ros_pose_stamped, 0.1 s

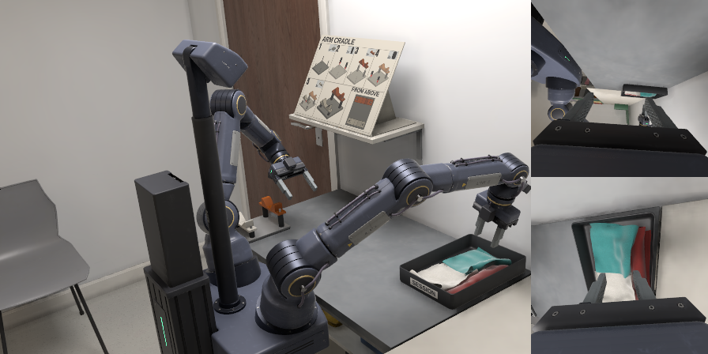R 624 -309 128, 0 29 -96, 0 -96 -29, 47. L 392 243 172, 0 -81 -59, 100 1 0, 90. Base. Camera -580 -1269 913, 46 82 -35, 85 -52 -11
right_pose: {position: {x: 0.6241, y: -0.3090, z: 0.1280}, orientation: {x: -0.989, y: -0.001, z: -0.001, w: 0.146}}
right_gripper: {position: 0.0468}
left_pose: {position: {x: 0.3923, y: 0.2432, z: 0.1716}, orientation: {x: 0.627, y: 0.634, z: -0.320, w: 0.320}}
left_gripper: {position: 0.0904}
base: {forward: 0.0000, left: 0.0000, turn_left: 0.000}

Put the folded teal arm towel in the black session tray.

right_pose: {position: {x: 0.6175, y: -0.3012, z: 0.1414}, orientation: {x: -0.993, y: -0.001, z: -0.002, w: 0.117}}
right_gripper: {position: 0.0568}
left_pose: {position: {x: 0.3843, y: 0.2508, z: 0.1790}, orientation: {x: 0.627, y: 0.633, z: -0.321, w: 0.319}}
left_gripper: {position: 0.0954}
base: {forward: -0.0002, left: 0.0000, turn_left: 0.000}
